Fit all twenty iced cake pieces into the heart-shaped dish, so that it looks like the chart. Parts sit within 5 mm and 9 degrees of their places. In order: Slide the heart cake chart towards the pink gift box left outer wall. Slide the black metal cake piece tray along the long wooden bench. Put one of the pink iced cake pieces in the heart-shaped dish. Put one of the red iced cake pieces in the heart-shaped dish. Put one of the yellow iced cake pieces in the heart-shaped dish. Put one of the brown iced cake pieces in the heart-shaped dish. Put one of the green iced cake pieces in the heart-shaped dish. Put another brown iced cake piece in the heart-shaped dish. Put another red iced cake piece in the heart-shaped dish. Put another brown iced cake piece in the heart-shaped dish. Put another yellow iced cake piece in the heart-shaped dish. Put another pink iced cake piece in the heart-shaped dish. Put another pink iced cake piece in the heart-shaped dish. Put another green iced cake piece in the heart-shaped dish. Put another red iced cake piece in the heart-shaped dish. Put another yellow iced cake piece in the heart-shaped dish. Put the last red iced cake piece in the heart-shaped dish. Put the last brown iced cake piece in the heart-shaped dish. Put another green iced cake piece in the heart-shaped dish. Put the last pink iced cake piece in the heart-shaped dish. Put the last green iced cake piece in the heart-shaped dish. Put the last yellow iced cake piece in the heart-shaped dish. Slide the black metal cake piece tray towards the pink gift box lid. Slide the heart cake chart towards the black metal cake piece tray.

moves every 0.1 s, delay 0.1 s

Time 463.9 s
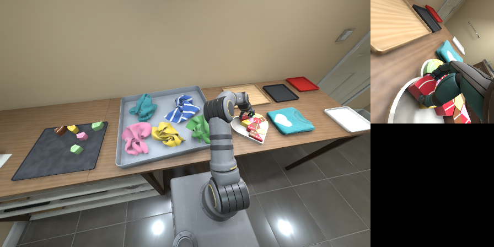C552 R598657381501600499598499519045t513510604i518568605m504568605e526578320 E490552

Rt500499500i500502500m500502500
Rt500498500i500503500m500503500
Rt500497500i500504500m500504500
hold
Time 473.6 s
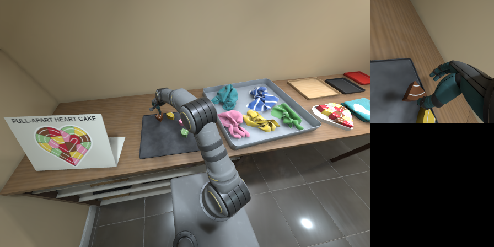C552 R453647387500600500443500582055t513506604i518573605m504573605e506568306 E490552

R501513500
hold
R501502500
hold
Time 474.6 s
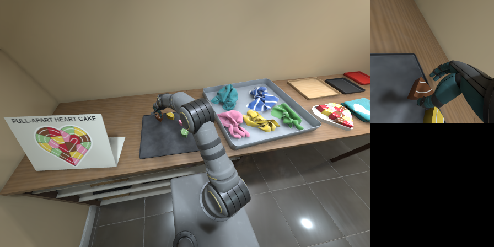C552 R453654387500600500443500582055t513506604i518573605m504573605e506570308 E490552

R501512501
R501514500
R501514500
R501513500
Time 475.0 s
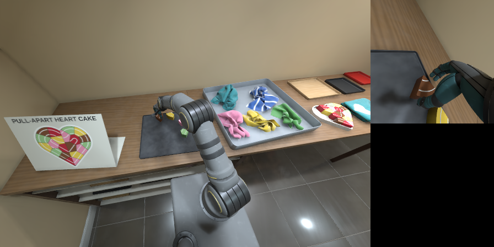C552 R453657387500600500443500582055t513506604i518573605m504573605e505572309 E490552

R501510500
R501507500
hold
hold
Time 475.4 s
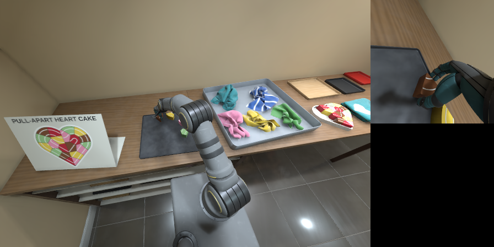C552 R453661387500600500443500582055t513506604i518573605m504573605e505573310 E490552

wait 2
Rt500505500i500494500m500495500
hold
Rt500505500i500494500m500495500
Rt500505500i500495500m500495500
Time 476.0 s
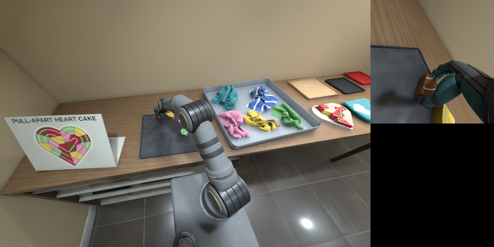C552 R453661387500600500443500582048t513509604i518569605m504570606e505573310 E490552

Ri500495500m500495500
Rt500499500i499500500m500495500
Ri500501500m500494500
Rt500503500i500498500m500499500
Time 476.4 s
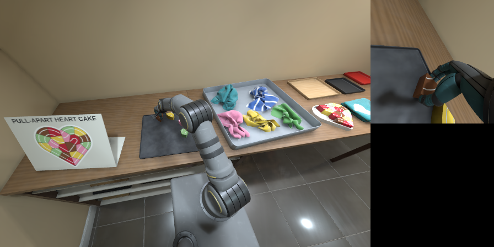C552 R453661387500600500443500582042t513511605i518566605m504564606e505573310 E490552

Rt500507500i500496500m500499499
hold
Rt500506499i500496499m500497499
Ri500495499
hold
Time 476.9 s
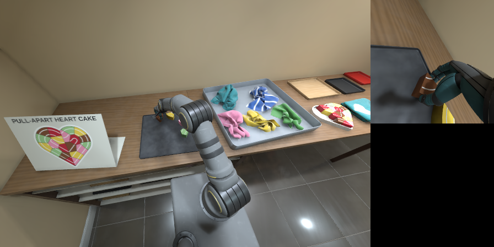C552 R453661387500600500443500582039t513512605i518565605m504563605e505573310 E490552

R500497500i500496500
R501493500
R501485500
R501475500
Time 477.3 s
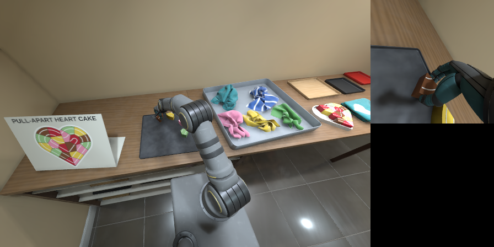C552 R453660387499600500443500582039t513512604i518564605m504562605e505573310 E490552

R501465500
R501456500
R501450500499500500500
R501447500
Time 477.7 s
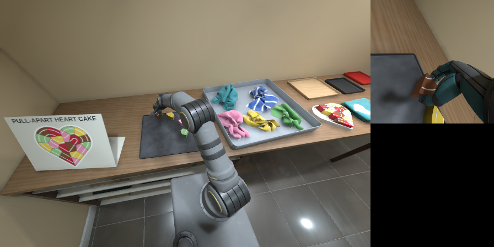C552 R453652387499600500443500582039t513512604i518564605m504562605e506569307 E490552

R500448500
R500452500
R501460500
R501470500
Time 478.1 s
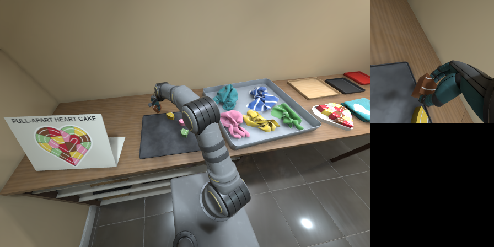C552 R453636387499600499442500582039t513512604i518564605m504562605e508565303 E490552

R501480500
hold
hold
hold
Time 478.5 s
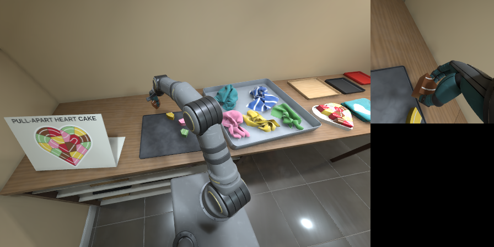C552 R453628387499600499443500582039t513512604i518564605m504562605e508563302 E490552

R501499501
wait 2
B500499500
B500496500
B500491500
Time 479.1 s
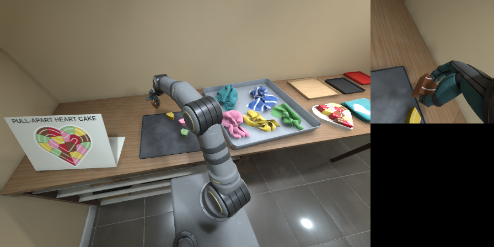C552 R453628387500600499443500582039t513512604i518564605m504562605e509563302 E490552

B500486500
B500481500
B500477500
B500472500
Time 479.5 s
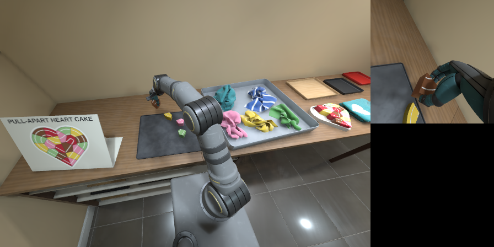C552 R453628387500600499443500582039t513512604i518564605m504562605e509563302 E490552

B500467500
B500462500
B500458500
B500454500
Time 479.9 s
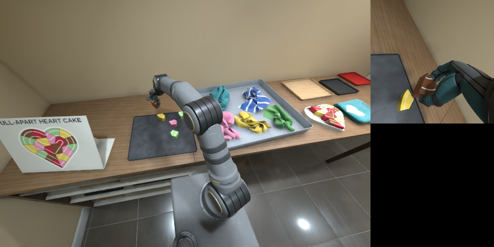C552 R453628387500600499443500582039t513512604i518564605m504562605e509563302 E490552

B500450500
B500446500
B500442500
B500439499
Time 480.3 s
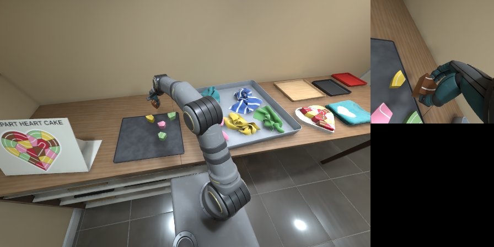C552 R453628387500600499443500582039t513512604i518564605m504562605e509563302 E490552

B500436499
Rt501506500m500499500 B500433500
B500430500
B500428500
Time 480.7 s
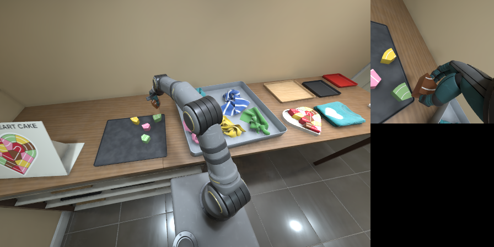C552 R453628387500600499443500582039t513512604i518564605m504562605e509563302 E490552

B500426500
B500424500
B500423500
B500421500
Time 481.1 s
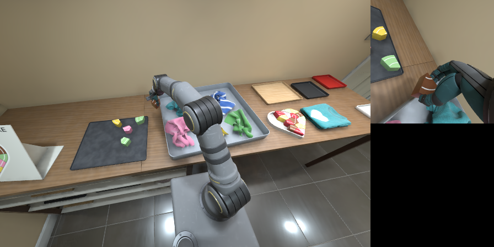C552 R453628387500600499443500582039t513512605i518564605m504562605e509563302 E490552

B500420500
B500420499
B500420499
B500419500
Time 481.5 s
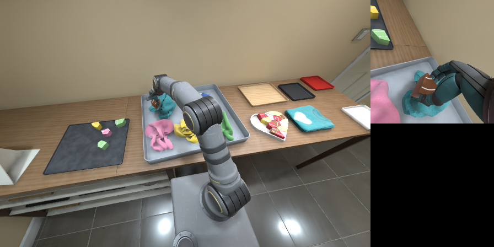C552 R453628387499600499443500582039t513512605i518564605m504562605e508563302 E490552

B500419500
B500420500
B500421500
B501422500
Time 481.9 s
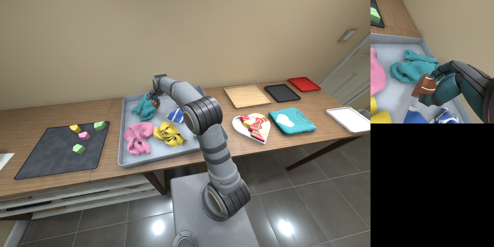C552 R453628387499600499443500582039t513512605i518564605m504562605e508563302 E490552

B500424500
B500426500
B500428500
B500430500
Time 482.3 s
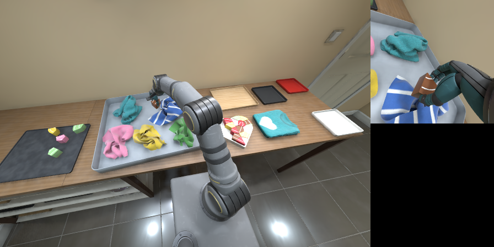C552 R453628387499600499443500582039t513512605i518564605m504562605e508563302 E490552

B500432499
B500435499
B500439500
B500442500
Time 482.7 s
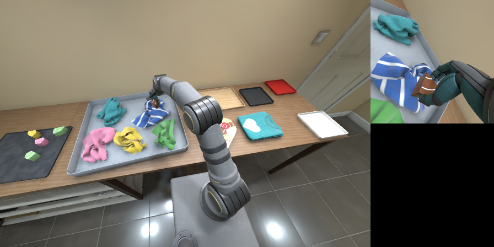C552 R453628387499600499443500582039t513512605i518564605m504562605e508563302 E490552

B500445500
B500449500
B500453500
B500458500
